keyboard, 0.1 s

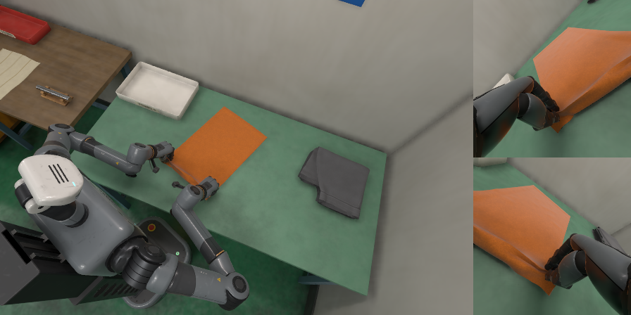R -47 1122 380, 1 100 1, 65 -1 76, 0, tips 15 35 124, 24 51 125, 6 51 125, -13 47 121. L -239 1124 531, 0 100 1, -65 1 -76, 0, tips 17 -36 124, 24 -53 126, 6 -52 125, -13 -48 121. Base. Camera 1162, 7 90 44, 100 -8 0

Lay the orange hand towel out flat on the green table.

R> a3 f4 s4 k1 L> a2 f4 s4
